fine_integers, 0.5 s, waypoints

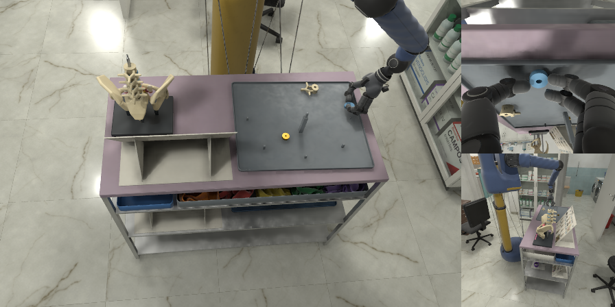R 664 -110 888, -23 -40 -89, 76 -64 9, 26, tips 0 -25 158, 15 25 160, -15 23 159. Base. Camera 1012 -1221 2159, -34 38 -86, 67 74 6
66447,-11011,88794,25619,11652,-5580,2610,0,-2471,15810,1517,2521,15974,-1517,2258,15915,0,0,0

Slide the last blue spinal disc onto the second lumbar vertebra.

66155,-11274,92371,25938,11037,-5314,2287,0,-2311,15745,1517,2285,15928,-1517,2238,15936,3,-2,-3
